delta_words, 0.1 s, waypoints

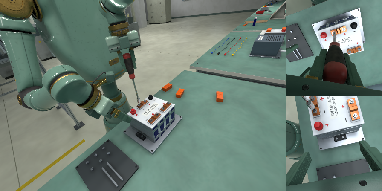R -137 304 346, 34 86 37, 73 0 -68, 94. L -83 185 480, 5 100 -6, 96 -3 29, 29. Base. Camera 504, -9 57 82, 99 15 0

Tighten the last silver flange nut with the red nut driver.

R down 1 away 1 tipaway 0 L left 3 near 1 tipnear 2 ccw 35 tipleft 2 close 10 B500500500
